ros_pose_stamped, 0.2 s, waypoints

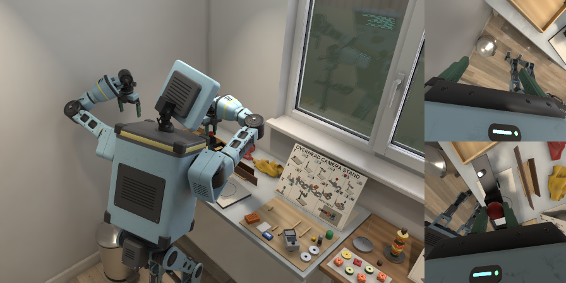R 477 -10 314, -1 0 -100, 83 -55 -1, 33. L 333 420 405, 0 1 -100, 1 -100 -1, 110. Base. Camera -996 -820 1370, 73 40 -55, 48 -88 0
right_pose: {position: {x: 0.4766, y: -0.0098, z: 0.3141}, orientation: {x: -0.881, y: -0.473, z: 0.003, w: 0.002}}
right_gripper: {position: 0.0329}
left_pose: {position: {x: 0.3325, y: 0.4204, z: 0.4050}, orientation: {x: -1.000, y: -0.003, z: -0.001, w: 0.005}}
left_gripper: {position: 0.1100}
base: {forward: 0.0000, left: 0.0000, turn_left: 0.000}

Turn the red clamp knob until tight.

right_pose: {position: {x: 0.4774, y: -0.0102, z: 0.3141}, orientation: {x: -0.965, y: -0.263, z: 0.000, w: -0.001}}
right_gripper: {position: 0.0230}
left_pose: {position: {x: 0.3327, y: 0.4203, z: 0.4051}, orientation: {x: -1.000, y: -0.003, z: -0.001, w: 0.005}}
base: {forward: 0.0001, left: 0.0000, turn_left: 0.000}
